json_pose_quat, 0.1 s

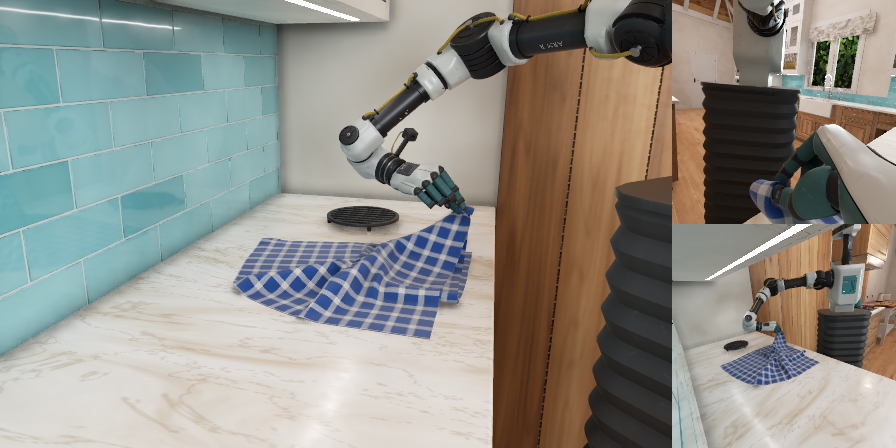R 100 -477 112, -52 53 -68, 24 85 48, 0, tips 14 40 124, 16 55 126, 7 45 65, -11 43 58, -22 41 53. Camera 825 321 376, -47 -84 -27, -87 49 0
{"arm": {"position": [0.100, -0.477, 0.112], "rotation": [0.294, -0.040, -0.915, -0.275], "gripper": 0.000, "thumb": [0.014, 0.040, 0.124], "index": [0.016, 0.055, 0.126], "middle": [0.007, 0.045, 0.065], "ring": [-0.011, 0.043, 0.058], "little": [-0.022, 0.041, 0.053]}}

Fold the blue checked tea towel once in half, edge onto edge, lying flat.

{"arm": {"position": [0.113, -0.464, 0.135], "rotation": [0.376, -0.066, -0.889, -0.252], "thumb": [0.015, 0.046, 0.122], "index": [0.017, 0.048, 0.123], "ring": [-0.011, 0.043, 0.057], "little": [-0.022, 0.042, 0.052]}}
